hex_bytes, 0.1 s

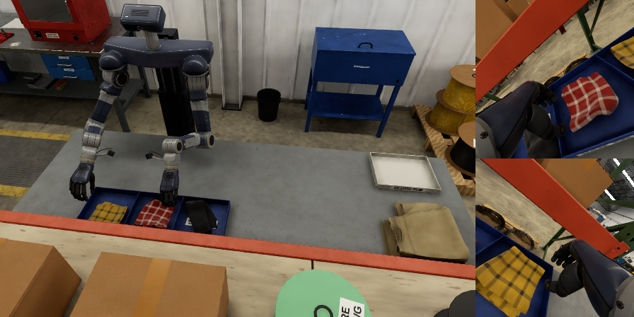R -665 1049 857, -5 95 -30, -14 -31 -94, 40, tips 15 19 125, 21 74 126, 4 74 126, -13 75 122, -27 77 110. L -324 1088 861, -1 99 -13, 8 13 99, 50, tips 15 -15 124, 21 -79 125, 4 -80 125, -13 -81 122, -27 -82 109. Base. Camera 1183, -1 70 71, 100 2 0

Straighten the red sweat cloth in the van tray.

80080080080080080095080080080080080080080080080080080080080080080087B81484D7C27FB81A79A800800800800800800800800800800800800800800800800800800
